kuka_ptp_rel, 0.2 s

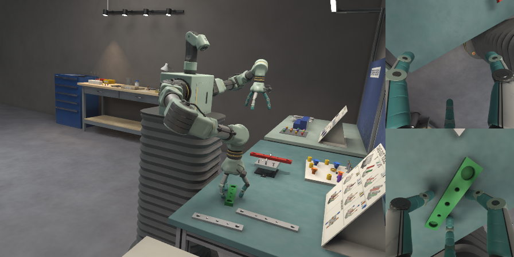R joints 82 57 -106 123 -132 88 30, 384 -272 17, 0 0 -100, -97 -22 0, 68, tips 0 -42 146, 37 21 147, -36 21 147. L joints 117 87 -86 129 -129 149 -104, 281 419 283, 0 1 -100, 0 -100 -1, 142, tips 0 82 147, 71 -41 147, -71 -41 147. Torso joints 404. Base. Camera 689 -1298 513, -42 88 -23, 89 45 7

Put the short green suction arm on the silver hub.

R: GRIP(47.1)
R: SET_thumb({thumb_x 0.0, thumb_y 11.4, thumb_z 2.3})
R: SET_index({index_x -10.4, index_y -6.2, index_z 0.0})
R: SET_middle({middle_x 10.3, middle_y -6.2, middle_z 0.0})
